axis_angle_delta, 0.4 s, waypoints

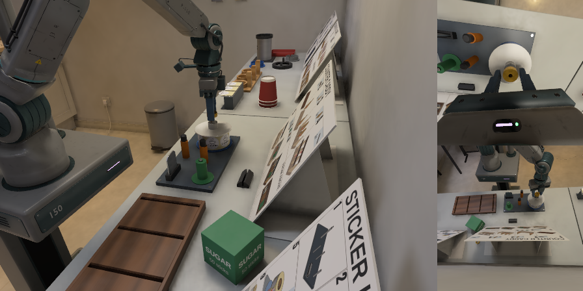R 375 371 878, -2 1 -100, -29 96 1, 41. Camera 745 -404 1235, -37 80 -48, 92 38 -6

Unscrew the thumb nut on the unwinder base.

position: 0.0 0.0 0.0; rotation: -0.01 0.00 -1.00 57.6
